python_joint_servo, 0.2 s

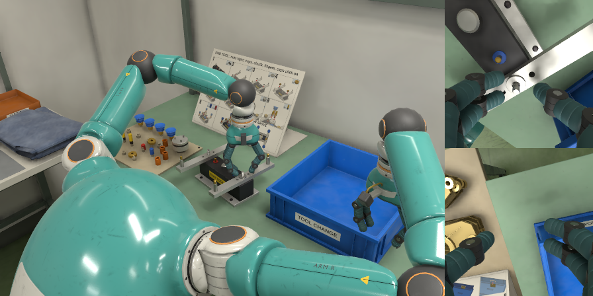R joints 109 111 -54 118 118 -106 -42, 368 -380 183, 0 0 -100, 15 99 0, 51, tips 0 -34 145, 12 34 147, -12 34 147. L joints 138 56 -92 107 -66 81 31, 452 63 96, -1 -1 -100, 71 -71 0, 29, tips 0 24 145, 12 -23 147, -12 -22 147. Torso joints 380. Camera -286 -602 774, 60 61 -52, 69 -72 -4
right.servo_j([1.900, 1.943, -0.944, 2.059, 2.058, -1.847, -0.733])
right.gripper.move(0.051)
right.move_thumb(0.000, -0.034, 0.145)
right.move_index(0.012, 0.034, 0.147)
right.move_middle(-0.012, 0.034, 0.147)
left.servo_j([2.404, 0.980, -1.614, 1.868, -1.150, 1.406, 0.544])
left.gripper.move(0.029)
left.move_thumb(0.000, 0.024, 0.145)
left.move_index(0.012, -0.023, 0.147)
left.move_middle(-0.012, -0.022, 0.147)
torso.move(0.380)

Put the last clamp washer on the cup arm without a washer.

right.move_middle(-0.012, 0.034, 0.146)
left.servo_j([2.443, 0.994, -1.585, 1.835, -1.103, 1.465, 0.536])
left.move_thumb(0.000, 0.023, 0.145)
left.move_index(0.012, -0.022, 0.147)
